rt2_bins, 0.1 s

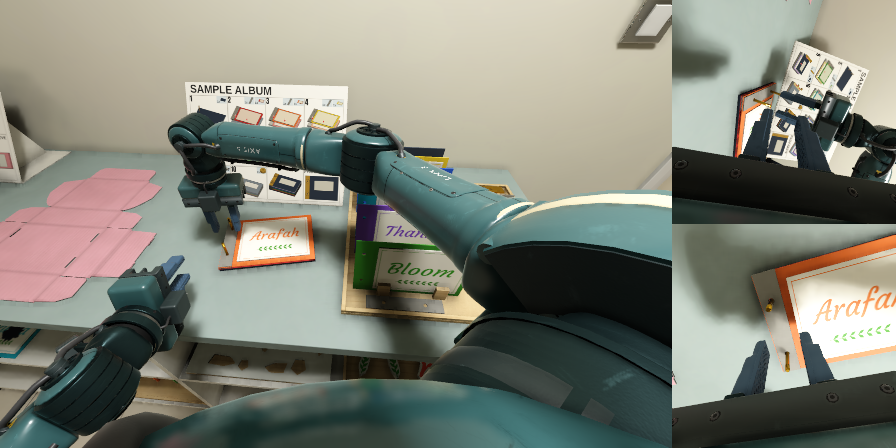R 586 -103 67, 0 2 -100, -50 -87 -2, 36. L 474 7 110, 82 -45 -34, 30 -16 94, 26. Base. Head -36 44. Camera 96 -48 486, 58 -42 -69, -59 -81 0

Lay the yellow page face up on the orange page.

0 123 115 138 132 128 116 172 128 128 128 128 128 128 195 128 128 128 128 128
